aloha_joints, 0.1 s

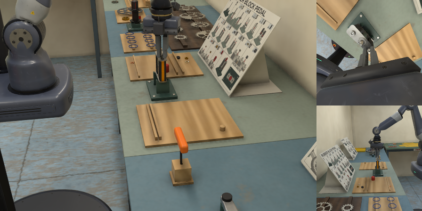R joints 2 29 92 0 59 -68, 482 -15 1002, 0 0 -100, 91 -41 0, 9. Torso joints 540. Base. Camera 295 -1205 1456, 13 87 -47, 99 -15 -2
[0.038, 0.509, 1.612, 0.000, 1.022, -1.190, 0.08, 0.540, 0.000, 0.000, 0.000]

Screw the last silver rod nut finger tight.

[0.035, 0.508, 1.611, 0.000, 1.024, -0.916, 0.06, 0.540, 0.000, 0.000, 0.000]
